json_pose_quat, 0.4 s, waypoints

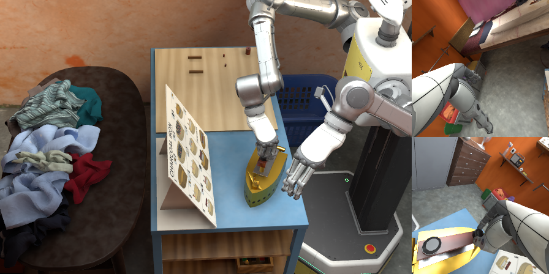R 469 259 175, -1 0 -100, -38 93 0, 9, tips 16 33 133, 18 68 135, 7 48 68, -11 47 60. L 460 603 467, 0 0 -100, -77 -64 0, 104, tips 9 10 133, 25 -112 135, 7 -113 135, -11 -113 131. Base. Camera 797 1433 1446, -8 -70 -71, -100 8 3
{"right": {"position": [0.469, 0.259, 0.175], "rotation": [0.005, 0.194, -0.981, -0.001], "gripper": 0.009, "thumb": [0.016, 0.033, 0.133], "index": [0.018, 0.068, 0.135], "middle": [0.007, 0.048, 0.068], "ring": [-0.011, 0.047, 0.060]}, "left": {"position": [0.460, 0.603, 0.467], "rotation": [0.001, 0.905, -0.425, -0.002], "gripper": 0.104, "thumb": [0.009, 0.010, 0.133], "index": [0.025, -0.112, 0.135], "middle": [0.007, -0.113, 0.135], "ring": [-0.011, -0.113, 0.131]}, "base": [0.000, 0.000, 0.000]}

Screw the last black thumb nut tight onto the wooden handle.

{"right": {"position": [0.470, 0.259, 0.175], "rotation": [0.006, 0.195, -0.981, 0.000], "gripper": 0.000, "thumb": [0.021, 0.069, 0.117], "index": [0.024, 0.032, 0.117], "middle": [0.007, 0.047, 0.069], "ring": [-0.011, 0.046, 0.060]}, "left": {"rotation": [0.000, 0.905, -0.425, -0.002]}}
